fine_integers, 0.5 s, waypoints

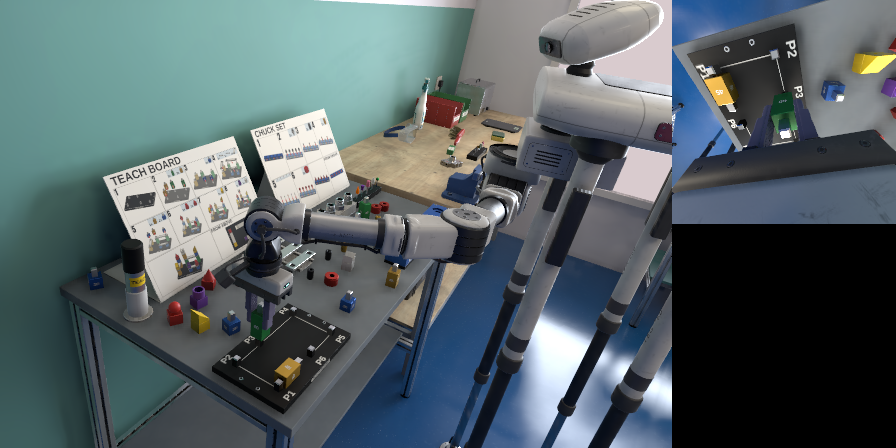R 636 512 968, 0 0 -100, 99 -16 0, 28. Base. Camera 304 1162 1579, 26 -85 -47, -93 -35 12
63552,51167,96833,-23913,-20371,5,2773,0,0,0

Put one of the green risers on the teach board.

63567,51158,94850,-23912,-20380,0,0,7,23,2
